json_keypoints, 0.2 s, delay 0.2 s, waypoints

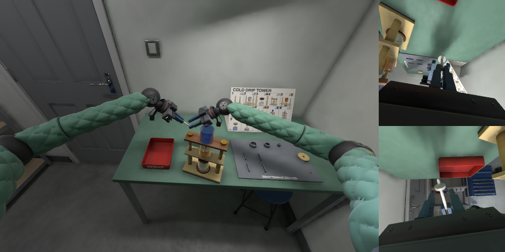R 780 -92 174, 11 83 -55, -99 4 -15, 36. L 777 -41 206, 9 -65 -75, 99 -3 15, 7. Base. Camera 150 -11 686, 76 -9 -64, -12 -99 0
{"right": {"points": [766.3, -191.9, 239.8, 807.4, -93.4, 178.3, 752.4, -91.5, 169.9]}, "left": {"points": [765.8, 37.8, 296.4, 789.9, -41.0, 208.2, 763.6, -40.2, 204.2]}, "base": [0.0, 0.0, 0.000]}

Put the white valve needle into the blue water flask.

{"right": {"points": [759.2, -238.5, 268.4, 801.9, -140.1, 207.1, 744.1, -138.0, 198.2]}, "left": {"points": [764.4, 36.1, 309.7, 787.6, -42.6, 221.3, 763.6, -41.9, 217.7]}, "base": [0.0, 0.5, 0.000]}
